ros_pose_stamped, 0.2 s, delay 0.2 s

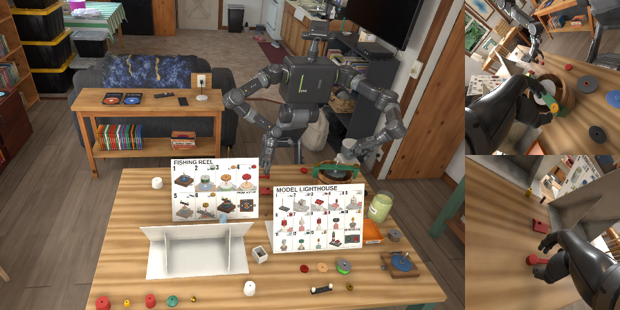R 352 -275 50, 5 -3 -100, 88 -46 6, 39, tips 15 20 124, 24 74 125, 6 74 125, -10 40 66, -21 39 59. L 531 139 259, 0 -2 -100, 43 90 -2, 41, tips 15 -19 125, 23 -75 126, 6 -75 126, -10 -40 66, -22 -39 60. Base. Camera 1709 -743 1161, -80 15 -58, 14 99 6
right_pose: {position: {x: 0.3521, y: -0.2755, z: 0.0502}, orientation: {x: 0.855, y: 0.517, z: 0.014, w: 0.025}}
right_gripper: {position: 0.0390}
right_thumb: {thumb_x: 0.0150, thumb_y: 0.0197, thumb_z: 0.1240}
right_index: {index_x: 0.0239, index_y: 0.0737, index_z: 0.1251}
right_middle: {middle_x: 0.0064, middle_y: 0.0738, middle_z: 0.1252}
right_ring: {ring_x: -0.0099, ring_y: 0.0399, ring_z: 0.0660}
right_little: {little_x: -0.0215, little_y: 0.0392, little_z: 0.0593}
left_pose: {position: {x: 0.5305, y: 0.1393, z: 0.2592}, orientation: {x: -0.219, y: -0.976, z: 0.009, w: 0.000}}
left_gripper: {position: 0.0411}
left_thumb: {thumb_x: 0.0152, thumb_y: -0.0187, thumb_z: 0.1246}
left_index: {index_x: 0.0233, index_y: -0.0747, index_z: 0.1257}
left_middle: {middle_x: 0.0059, middle_y: -0.0749, middle_z: 0.1255}
left_ring: {ring_x: -0.0097, ring_y: -0.0401, ring_z: 0.0657}
left_little: {little_x: -0.0217, little_y: -0.0387, little_z: 0.0597}
base: {forward: 0.0000, left: 0.0000, turn_left: 0.000}

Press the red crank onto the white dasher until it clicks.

right_pose: {position: {x: 0.3567, y: -0.2704, z: 0.0229}, orientation: {x: 0.855, y: 0.518, z: 0.014, w: 0.025}}
right_gripper: {position: 0.0392}
right_thumb: {thumb_x: 0.0152, thumb_y: 0.0196, thumb_z: 0.1240}
right_index: {index_x: 0.0238, index_y: 0.0738, index_z: 0.1251}
right_middle: {middle_x: 0.0064, middle_y: 0.0731, middle_z: 0.1254}
right_ring: {ring_x: -0.0097, ring_y: 0.0400, ring_z: 0.0665}
right_little: {little_x: -0.0211, little_y: 0.0385, little_z: 0.0593}
left_pose: {position: {x: 0.5305, y: 0.1391, z: 0.2592}, orientation: {x: -0.219, y: -0.976, z: 0.009, w: 0.000}}
left_thumb: {thumb_x: 0.0150, thumb_y: -0.0188, thumb_z: 0.1246}
left_index: {index_x: 0.0233, index_y: -0.0752, index_z: 0.1256}
left_middle: {middle_x: 0.0057, middle_y: -0.0746, middle_z: 0.1257}
left_little: {little_x: -0.0215, little_y: -0.0386, little_z: 0.0597}
